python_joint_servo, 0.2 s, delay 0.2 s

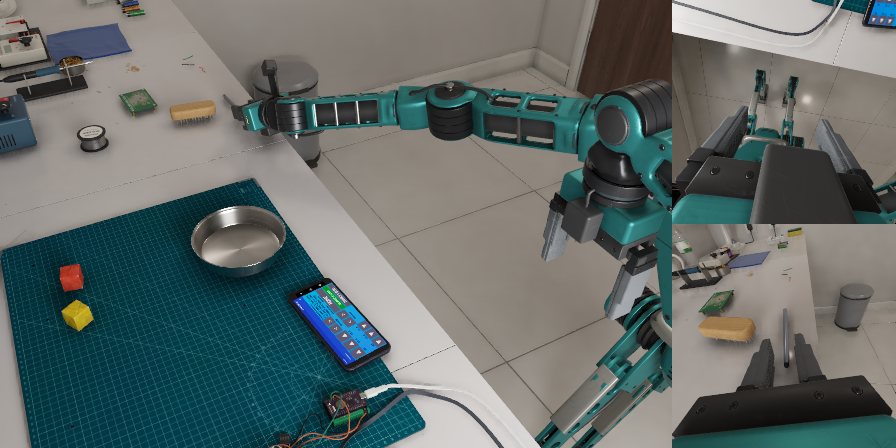R joints 76 60 -87 23 -153 43 81, 460 -864 17, 15 -92 -37, -99 -16 1, 30. L joints 114 8 -75 91 -65 106 -90, 345 -32 198, 0 0 -100, 0 -100 0, 94. Torso joints 5. Camera 837 321 726, -34 -69 -64, -89 45 -1
right.servo_j([1.318, 1.055, -1.523, 0.410, -2.667, 0.744, 1.419])
right.gripper.move(0.030)
left.servo_j([1.987, 0.137, -1.309, 1.585, -1.135, 1.858, -1.575])
left.gripper.move(0.094)
torso.move(0.005)

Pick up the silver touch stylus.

right.servo_j([1.310, 1.063, -1.524, 0.422, -2.669, 0.744, 1.429])
